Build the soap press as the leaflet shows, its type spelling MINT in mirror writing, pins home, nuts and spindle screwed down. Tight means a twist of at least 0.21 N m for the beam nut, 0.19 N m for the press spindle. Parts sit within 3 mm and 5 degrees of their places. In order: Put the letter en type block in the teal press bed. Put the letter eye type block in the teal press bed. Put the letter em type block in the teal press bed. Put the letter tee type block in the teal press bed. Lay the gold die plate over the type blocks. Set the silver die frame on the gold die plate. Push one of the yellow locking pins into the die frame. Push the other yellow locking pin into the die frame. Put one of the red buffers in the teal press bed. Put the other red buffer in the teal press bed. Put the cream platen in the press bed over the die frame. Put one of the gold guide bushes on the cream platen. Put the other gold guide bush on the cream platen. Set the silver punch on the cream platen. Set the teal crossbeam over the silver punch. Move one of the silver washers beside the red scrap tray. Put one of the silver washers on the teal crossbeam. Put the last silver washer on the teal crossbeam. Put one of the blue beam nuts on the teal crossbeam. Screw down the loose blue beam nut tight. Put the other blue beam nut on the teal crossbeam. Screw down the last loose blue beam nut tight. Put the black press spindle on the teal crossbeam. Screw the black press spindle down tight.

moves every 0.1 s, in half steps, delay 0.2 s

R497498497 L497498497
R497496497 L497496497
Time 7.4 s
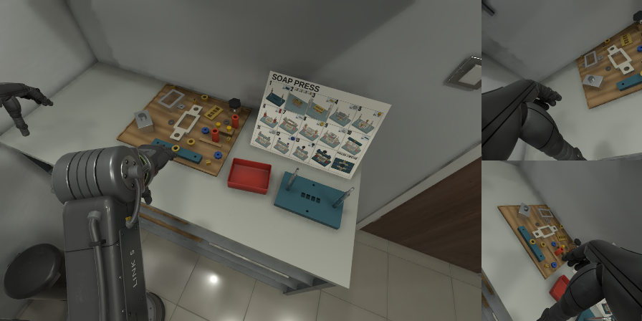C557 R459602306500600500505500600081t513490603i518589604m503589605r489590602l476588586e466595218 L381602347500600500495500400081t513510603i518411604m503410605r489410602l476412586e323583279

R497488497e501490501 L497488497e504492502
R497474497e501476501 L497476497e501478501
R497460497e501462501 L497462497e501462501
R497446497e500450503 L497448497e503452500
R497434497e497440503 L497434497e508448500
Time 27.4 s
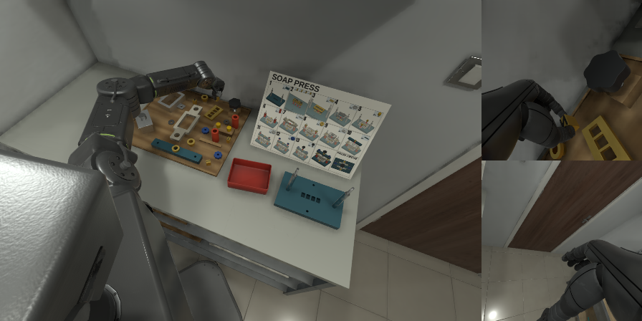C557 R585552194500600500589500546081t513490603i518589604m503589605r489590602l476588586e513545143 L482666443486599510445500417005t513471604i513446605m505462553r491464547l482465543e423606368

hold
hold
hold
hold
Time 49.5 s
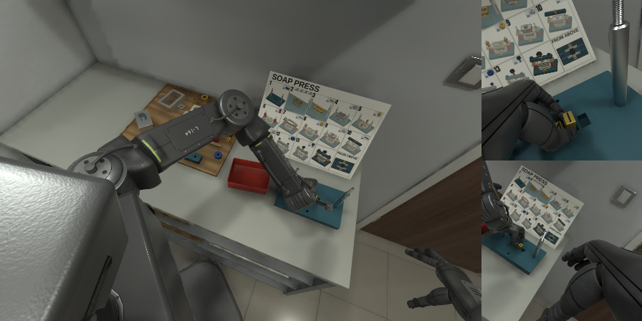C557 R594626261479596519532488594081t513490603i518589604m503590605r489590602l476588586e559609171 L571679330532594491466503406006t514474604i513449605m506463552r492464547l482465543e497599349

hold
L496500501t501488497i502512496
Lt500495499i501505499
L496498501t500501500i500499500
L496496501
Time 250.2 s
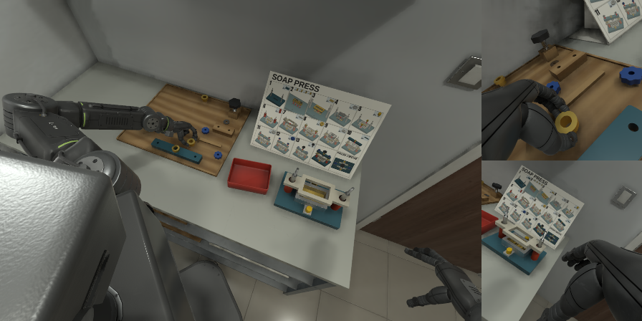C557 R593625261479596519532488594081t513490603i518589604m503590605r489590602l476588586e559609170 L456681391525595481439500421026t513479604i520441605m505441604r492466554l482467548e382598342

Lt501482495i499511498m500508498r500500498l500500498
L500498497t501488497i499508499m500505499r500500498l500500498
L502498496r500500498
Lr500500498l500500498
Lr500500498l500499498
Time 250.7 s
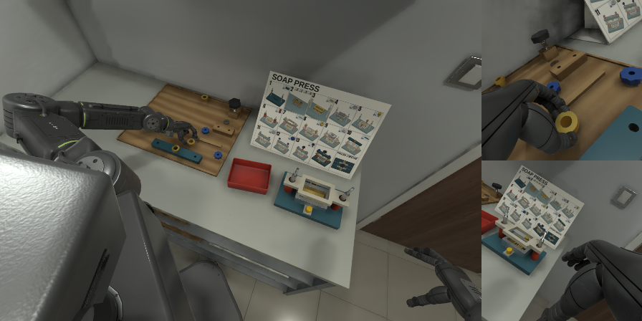C557 R593625261479596519532488594081t513490603i518589604m503590605r489590602l476588586e559609171 L457680391525595481439500421025t513479604i520441605m505442604r492466551l482467545e382598342

hold
hold
L503488497t500487497r500499499
L510478493e495504491
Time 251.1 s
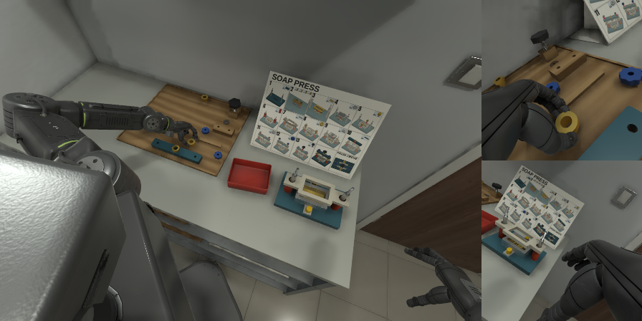C557 R593625261479596519532488594081t513490603i518589604m503590605r489590602l476588586e559609171 L457680391525595481439500421025t513479604i520441605m505442605r492466548l482466543e383598342

L532468481500504500500
L556464469500508500500
L585462455500512500500t502486496r499499499
L606460446501514499500t502484496i499509498m500506498e528520529
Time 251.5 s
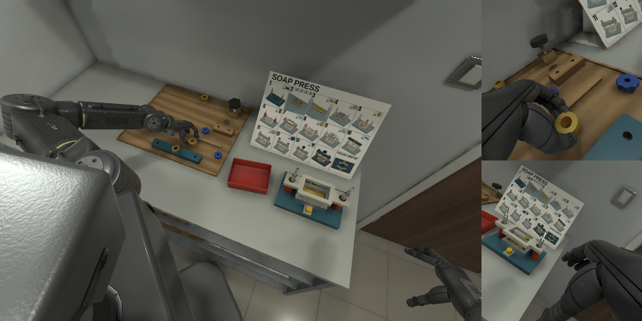C557 R593625261479596519532488594081t513490603i518589604m503590605r489590602l476588586e559609170 L459677390524595480438500422026t512480604i520441605m505442605r492465548l482465543e382599342

L622456442501516499500t503482495m500507498e539512543
L626454441501516499500t503481494i499510497m500508497r500499500e557490562
L627454439500516500500t503480494i498512497m500510497e572472575
L627454439500514500500e583468578
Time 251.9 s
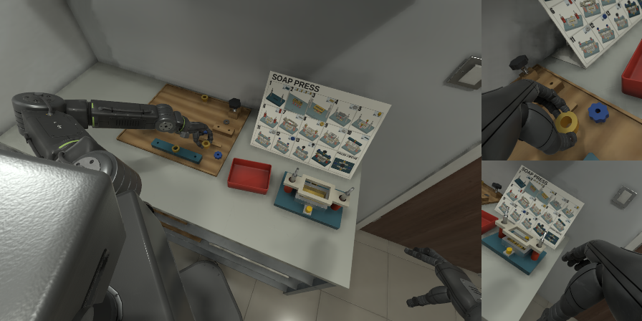C557 R593625261479596519532488594081t513490603i518589604m503590605r489590602l476588586e559609171 L476672382523595479432500427025t512479604i520441605m505442605r491465547l482465543e385600345

L627450437500512500500
L629444435501510499500
L627440437500510497500
L629436441500508497500
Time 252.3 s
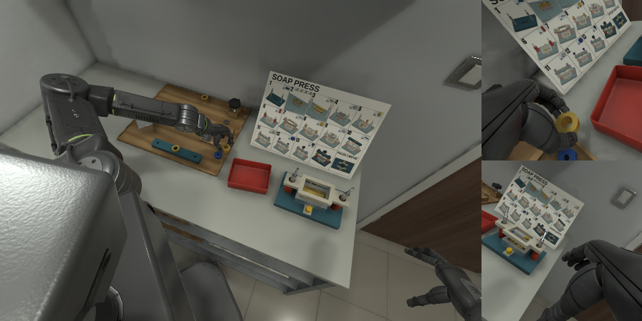C557 R593625261479596519532488594081t513490603i518589604m503590605r489590602l476588586e559609170 L495665372520595477427499432025t513479604i520442605m506442605r492464547l482465543e397596357

L629436444
L627434445
L624436445
L623438444
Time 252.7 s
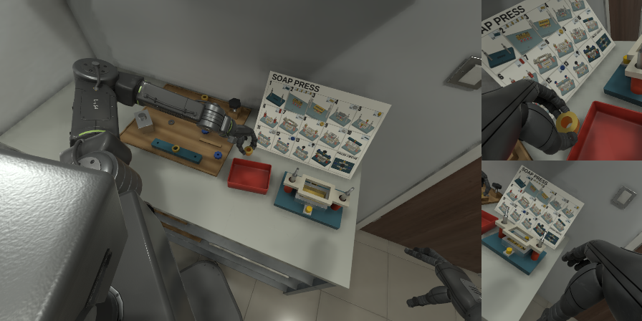C557 R593625261479596519532488594081t513490603i518589604m503590605r489590602l476588586e559609170 L516655363520595476424500435025t513479604i520442605m506442605r492464547l482465543e414593366

L625442439500496500500e647454518
L626446438501494499500
L627450434501492499500
L629454432501490499500
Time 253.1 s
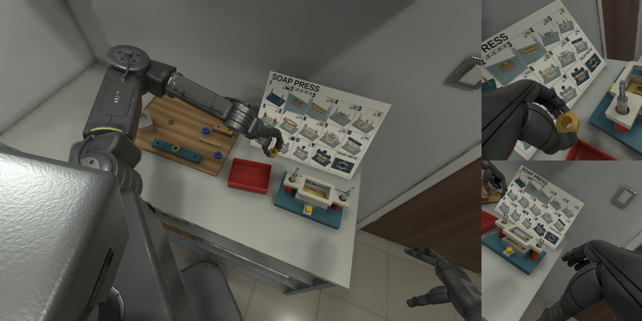C557 R593625261479596519532488594081t513490603i518589604m503590605r489590602l476588586e559609170 L535646355520595476425500434025t513479604i520442605m506442605r492464547l482465543e435587371

L628460428501490499500
L625464425500488500500e652472457
L625470422500486497500e650478446
L625474420500486497500e644480434
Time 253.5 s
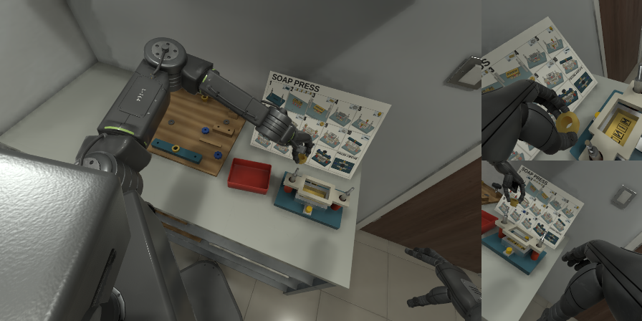C557 R593625261479596519532488594081t513490603i518589604m503590605r489590602l476588586e559609170 L556639344521595478428500430025t513479604i520442605m506442605r492464547l482465543e459581370

L624480421500484497500
L619486422501484499500
L605494428501486499500
L586502437501488499500
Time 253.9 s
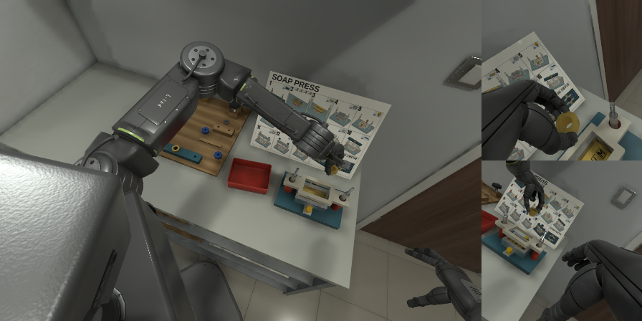C557 R593625261479596519532488594081t513490603i518589604m503590605r489590602l476588586e559609170 L575636332523595480434500425025t513479604i520442605m506442605r492464547l482465543e481578360

L558510456500492497500
L532518475
L513516490
L501510499
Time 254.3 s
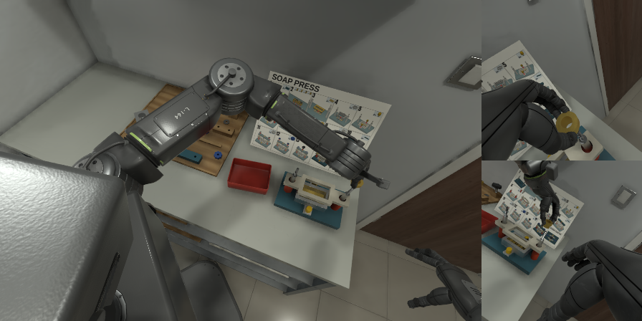C557 R594625261479596519532488594081t513490603i518589604m503590605r489590602l476588586e559609170 L589636322524595481438500421025t513479604i520442605m506443605r492464547l482465543e497579349

L499504501500498500500
Lt501479494m499508498
hold
hold
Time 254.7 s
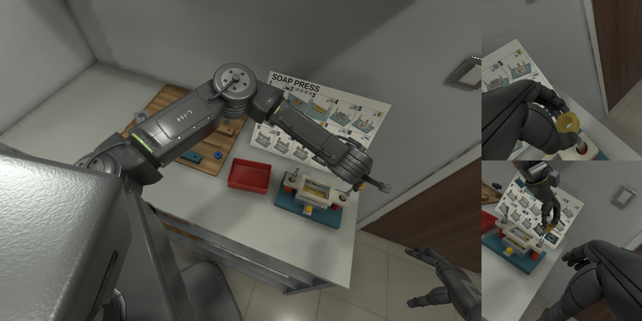C557 R593625261479596519532488594081t513490603i518589604m503590605r489590602l476588586e559609170 L590638322525595481439500421025t513479604i520442605m506442605r492464547l482465543e499581347

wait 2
L494498503
hold
L494498503
hold
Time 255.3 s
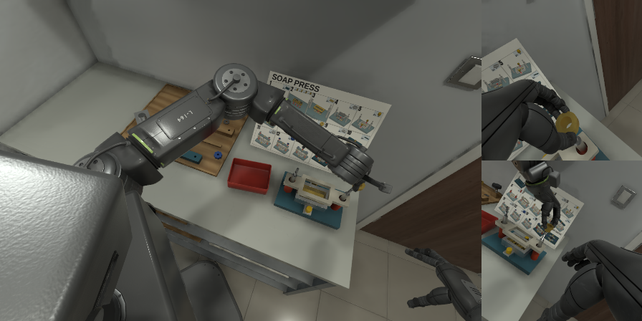C557 R593625261479596519532488594081t513490603i518589604m503590605r489590602l476588586e559609170 L590638322525595482439500420025t512479604i520442605m505442605r492464547l482465543e499581347

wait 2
L496504504504500504500
L496510504507502507500e510494488
L496524504507502507500
L497534500
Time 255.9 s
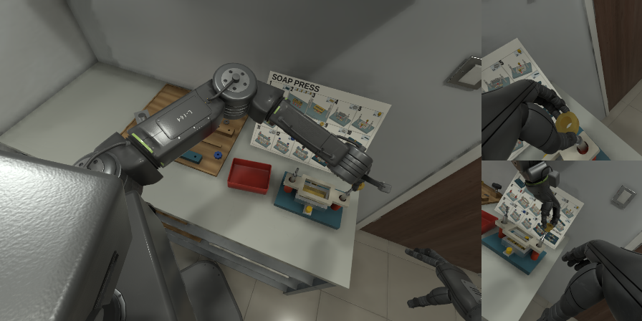C557 R593625261479596519532488594081t513490603i518589604m503590605r489590602l476588586e559609170 L590638322524595482439500420025t512479604i520442605m505442605r492464547l482465543e499581347

L497546500
L496552498
L496550501
L496544501t502486497i499509498m500506498l500499500
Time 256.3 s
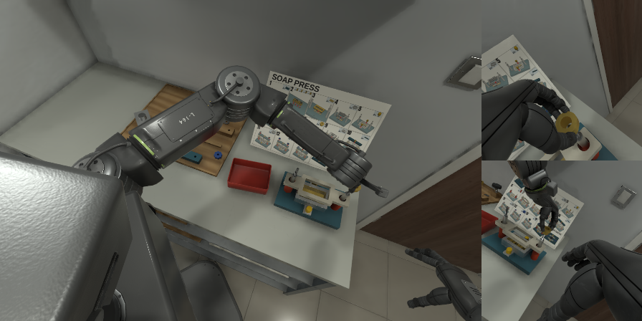C557 R593625261479596519532488594081t513490603i518589604m503590605r489590602l476588586e559609170 L590643322521597485439501421025t512479604i520442605m505442605r492464547l482465543e500582345

L496542501
L497544500
L497546500
L497544500e509524492
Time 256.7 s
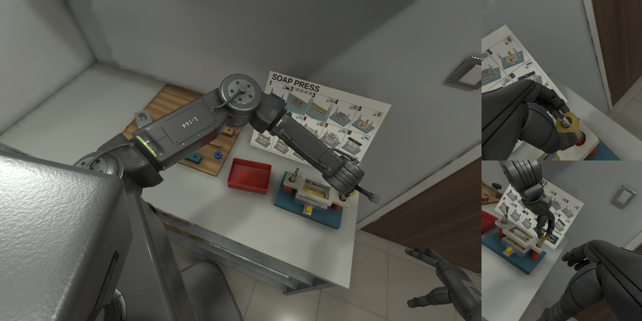C557 R593625261479596519532488594081t513490603i518589604m503590605r489590602l476588586e559609170 L589651323521597485439501421025t512479605i520442605m505442605r491464547l482465543e501586345

L496540501e509518492
L497532500e506518492
L497520500e507514493
L497516500t502483495i499509497
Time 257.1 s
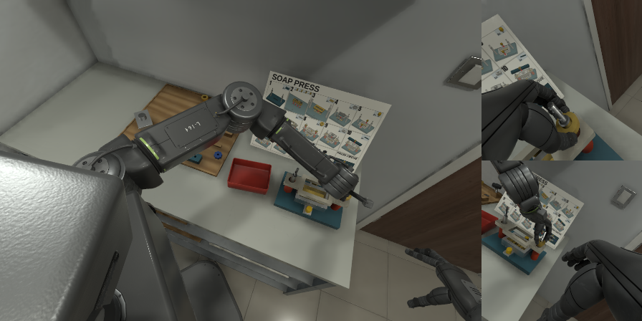C557 R593625261479596519532488594081t513490603i518589604m503590605r489590602l476588586e559609170 L590658322521597485439501421025t512480605i520442605m505442605r491464547l482464543e502590344

Lt503481495i499511497m500507498
Lt502490497i499507498
Lt502488496i499507498m500504499
Lt503486495i499508498
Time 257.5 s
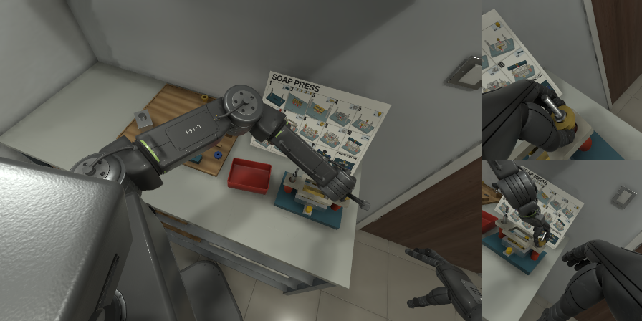C557 R593625261479596519532488594081t513490603i518589604m503590605r489590602l476588586e559609170 L589661322521597485439501421016t512474604i519445604m505447603r491464547l482464543e502591344

L497498500
L496482501t503484495i499511497m500506498
L496462501
L496440501
L494428500
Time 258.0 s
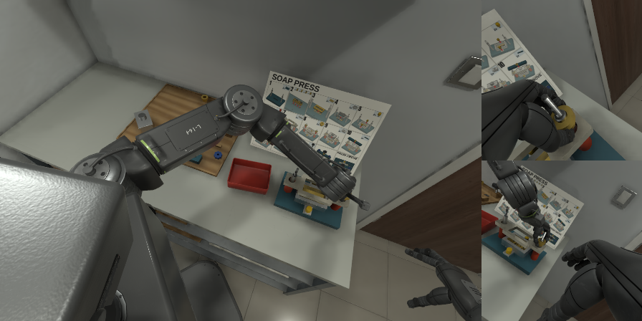C557 R593625261479596519532488594081t513490603i518589604m503590605r489590602l476588586e559609170 L589660322521597485439501421015t512474603i520445605m505447603r491464547l482464543e502591344

L494422500
L494424500t502487496i499510497m500503499e494460503
L496440498500500503500t502490497i499508498m500502500e496464498
L496458498t502489497i498509498
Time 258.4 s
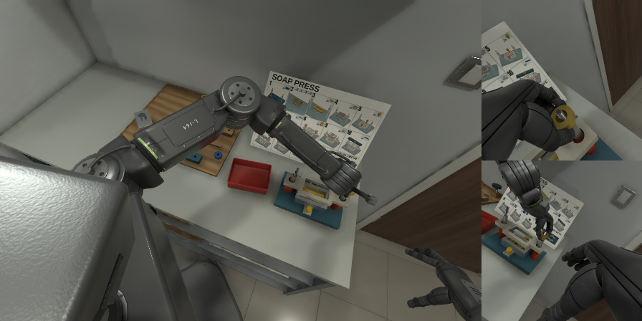C557 R593625261479596519532488594081t513490603i518589604m503590605r489590602l476588586e559609170 L589651322521597485439501421014t512474603i520445605m505448603r491464547l482464543e501586345

L496476498500498503500t502487496i498510497m500504499
L496488498t503485495i498511496m500505498
Lt503483494i498512496
hold
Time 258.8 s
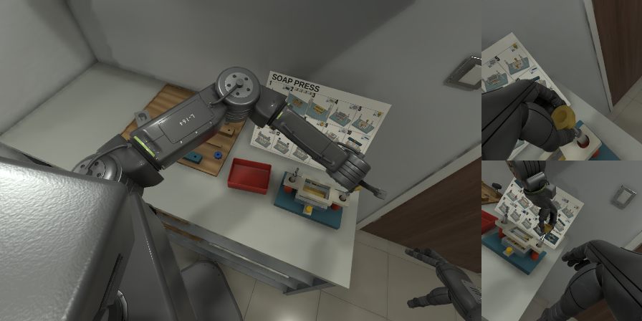C557 R593625261479596519532488594081t513490603i518589604m503590605r489590602l476588586e559610170 L589643322520597485439500421015t512474604i520445605m505448604r491464547l482464543e500582345

L497498500
hold
L497498500501500501500
L499500501506502503500
L500502503508502506500
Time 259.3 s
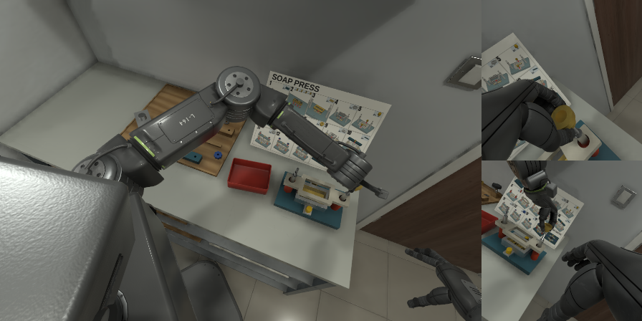C557 R593625261479596519532488594081t513490603i518589604m503590605r489590602l476588586e559609170 L589643322520597485439500420014t512474603i520446605m505449604r491464547l482464543e500581345

L501508501510502504500
L500516500508500506500
L499532501506500503500
L497544503
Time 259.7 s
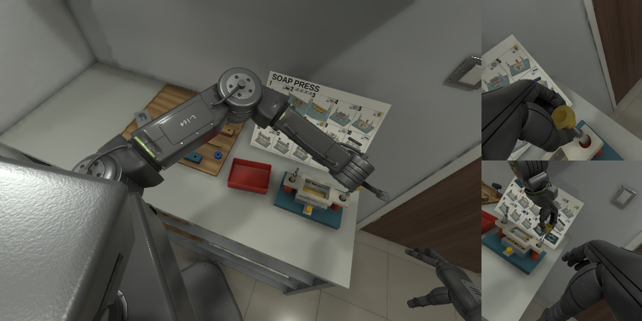C557 R593625261479596519532488594081t513490603i518589604m503590605r489590602l476588586e559609170 L589643322517598488439501421014t512474603i520446605m505449604r491464547l482464543e501581344

L497548503
L497544503
L496538501
L496534501
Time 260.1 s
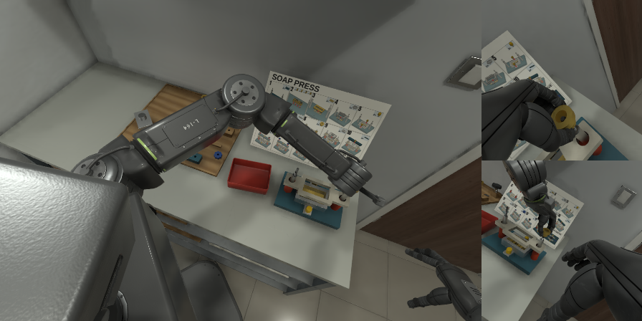C557 R593625261479596519532488594081t513490603i518589604m503590605r489590602l476588586e559609170 L589649323516598490439502421014t512474603i520446605m505449604r491464547l482464543e503585343

L496538501t502490498i499509498m500501500e509520492
L496542501e509524492
L497542500t502490497e509520489
L497540500t502491498i499506498m500501500
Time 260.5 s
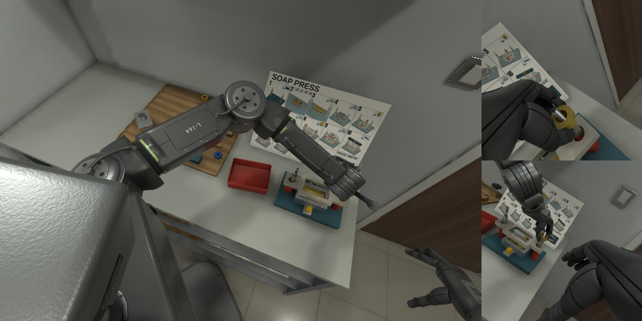C557 R593625261479596519532488594081t513490603i518589604m503590605r489590602l476588586e559609170 L589655323516598490439502421014t512474604i520445605m505449604r491464547l482464543e503588342

L497532500t502493498i499505498m500499500
L497526500t502495499
L497526500t502492498i499507498m501500500
Lt502487496m500504499
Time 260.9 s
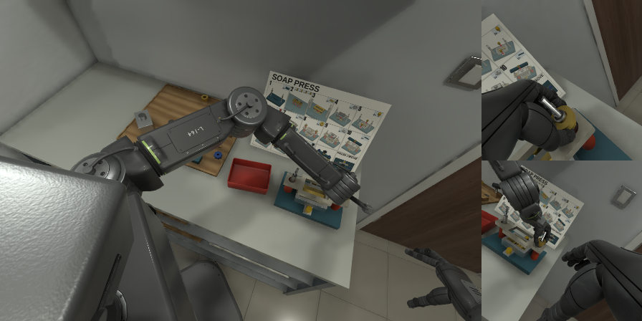C557 R593625261479596519532488594081t513490603i518589604m503590605r489590602l476588586e559609170 L589661323516598491439503421015t512474604i520445605m505448604r491464547l482464543e504591341

L499526501t502483494i498510497m500506498
hold
hold
Li498511497
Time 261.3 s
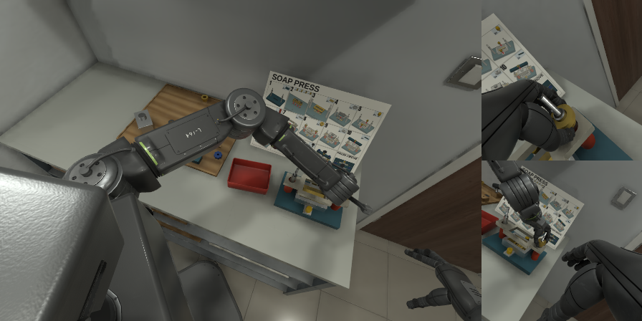C557 R593625261480596519532488594081t513490603i518589604m503590605r489590602l476588586e559609171 L589661322517598491439503421014t513472603i521445605m505448603r491464547l482464543e505591341

L499520501
L500506500
L499486499
L499464499
L496442498
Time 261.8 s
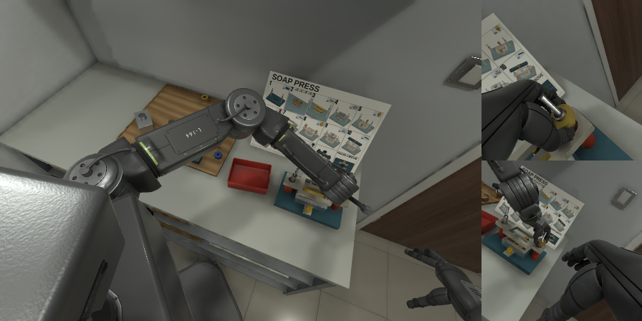C557 R593625261479596519532488594081t513490603i518589604m503590605r489590602l476588586e559610171 L589661322516598490439503421013t513472603i520445605m505448602r491464547l482464543e504591341

L496424498
L496422498e493456504
L497430500
L499442501t503486495i499508498m500503499
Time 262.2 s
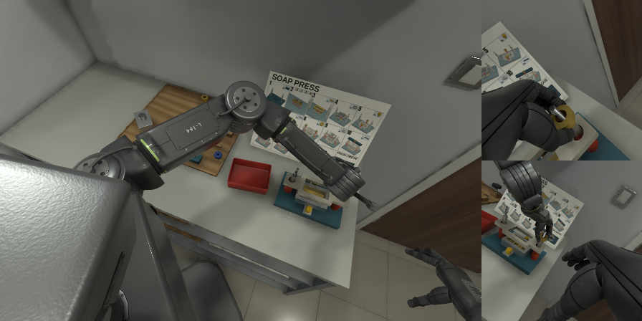C557 R593625261479596519532488594081t513490603i518589604m503590605r489590602l476588586e559609170 L589653322516598491439502421014t512473603i520445605m505449603r491464547l482464543e503588342

L497468503t503489497i499506499m500502500
L496492501i499507498
L496504501t502487496i499508498m500503499
Li499509497m500504498
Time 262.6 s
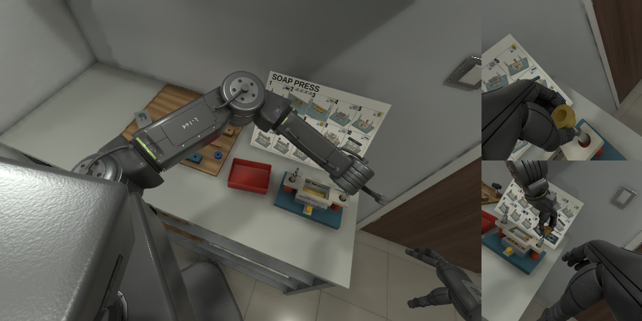C557 R594625261479596519532488594081t513490603i518589604m503590605r489590602l476588586e559609170 L589646322516598491439502421014t513473603i520444606m505448604r491464547l482464543e502582343

L497502500t502486495i498510497m500505498
Lt502486496
Lt502485495i498510497m500505498
L496498501501500499500t502484494i499511497m500506498
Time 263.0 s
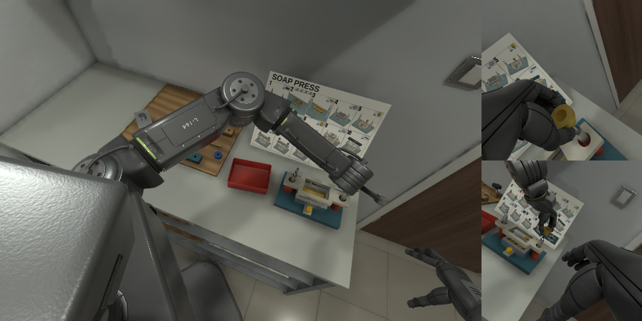C557 R593625261479596519532488594081t513490603i518589604m503590605r489590602l476588586e559609170 L589647322516598490439502421014t513473603i520444605m505449603r491464547l482464543e502583343

Lt502485495
L496498501t502486495i499510497m500505498
Lt502487496i498509498m500504499
Lt501489497i498508498m500503499
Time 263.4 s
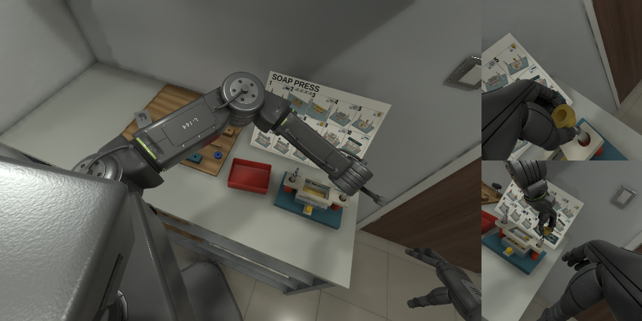C557 R593625261479596519532488594081t513490603i518589604m503590605r489590602l476588586e559609170 L589647322516598491439503421013t513473604i521445605m505449604r491464547l482464543e502583343

L496488501501500501500t501491497m500502499
L496480501504500504500t501492498i499507498m500502499
L496474501t501493498m500501499
L494474500504498504500t501492498i499506499
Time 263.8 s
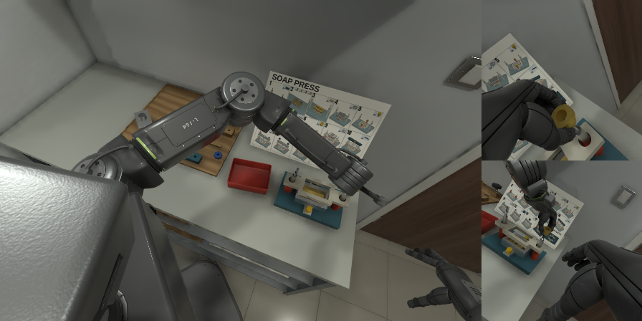C557 R593625261479596519532488594081t513490603i518589604m503590605r489590602l476588586e559609170 L589646323516598491439503421014t513473604i520444605m505449604r491464547l482464543e502583343

Lt501491498m500502500
Lt502489497i498507498m500503499
L497494500503500500500
Lt501492498i499507498m500502499
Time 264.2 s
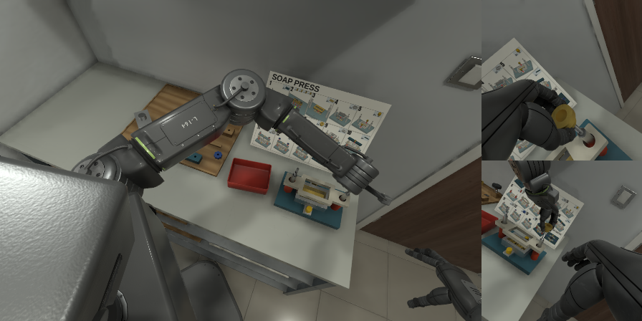C557 R593625261479596519532488594081t513490603i518589604m503590605r489590602l476588586e559609170 L589643322514599494439503421015t513473604i521444606m505448604r491464547l482464543e503581342

Lt501493498i499506499
L496498501500500500500
L496500501
L497508503501500501500t500494499m500501500l500501500
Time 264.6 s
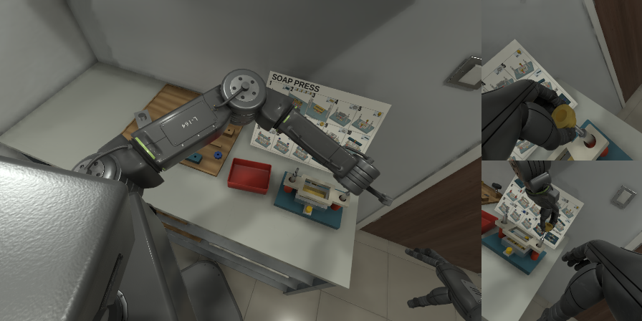C557 R593625261479596519532488594081t513490603i518589604m503590605r489590602l476588586e559609170 L589642322514599495439504421015t513474604i520444606m505449604r491464547l482464543e503580342

L497518503501502501500t500495499i499505499
L497534500r500500501l500501501
L497544500t501496499i500504499m500499500r500501502l501501502e512524492
L497548500t500498499r500501503e510522490
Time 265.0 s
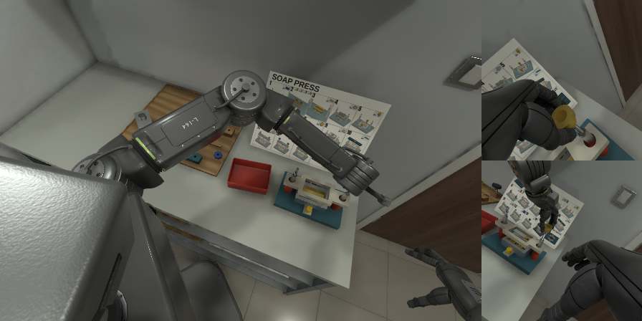C557 R593625261479596519532488594081t513490603i518589604m503590605r489590602l476588586e559609170 L589644323513599495439504421015t513474604i520444606m505449604r491464547l481465543e503581341

L499544501500500500500i500503499l501501502
L499540501r500501502l500500502
L499536501t501492498i499504499m500501500
L496542501t502488496i499506498m500503499
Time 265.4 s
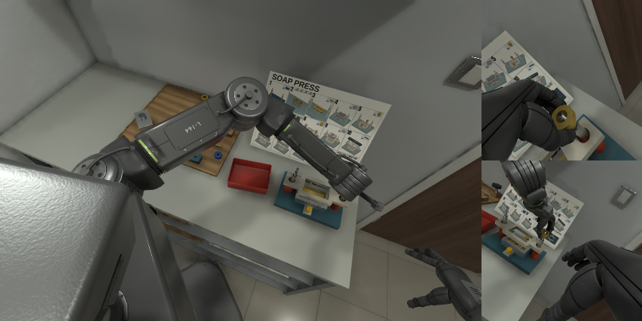C557 R593625261479596519532488594081t513490603i518589604m503590605r489590602l476588586e559610170 L589651323513599495438504421017t513475604i521445606m505448604r492465550l482467545e504584341

L496548501t503482494i498509497m500506498r500499498l500499498
L496546501t502486496i498508498m500504499r500500498
L496542501t502488496m500503499r500500498
L496532501t502489497r500499498l500499498
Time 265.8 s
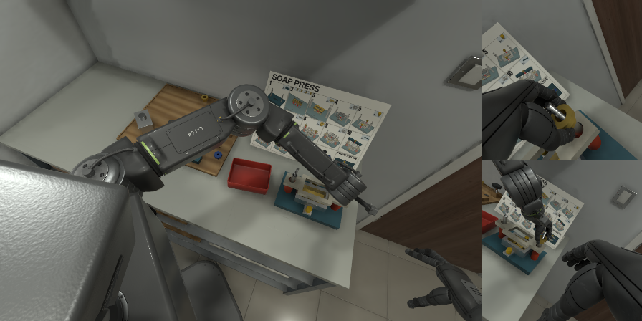C557 R593625261479596519532488594081t513490603i518589604m503590605r489590602l476588586e559610170 L589658323513599495438504421014t513473604i520445605m505449604r492465550l482466545e505588340

L497528503t501490497i499507498m500501499r500499498
L497528503t501490497i499508498m500502500
Lt500488496i499510497m500504499r500499499
Lt501484494i499513496m500506498
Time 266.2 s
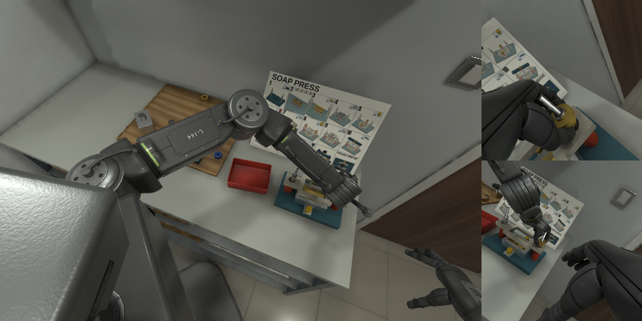C557 R593625261480596519532488594081t513490603i518589604m503590605r489590602l476588586e559610170 L589661323513599495438504421014t514472603i520443606m505448603r492464548l481465543e505591339

Lt501483494m500507498
hold
hold
L497512503
